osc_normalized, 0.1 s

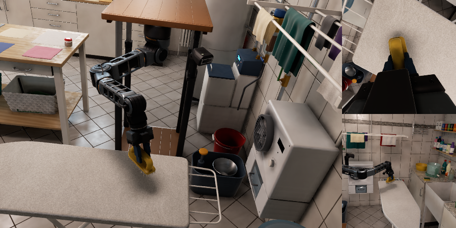R 1000 22 997, 29 23 -93, 63 -77 0, 30. Camera 1822 78 1769, -83 3 -55, -4 99 11

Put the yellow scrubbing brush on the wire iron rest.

[0.047, 0.135, 0.000, -0.003, -0.011, -0.103, 0.98]
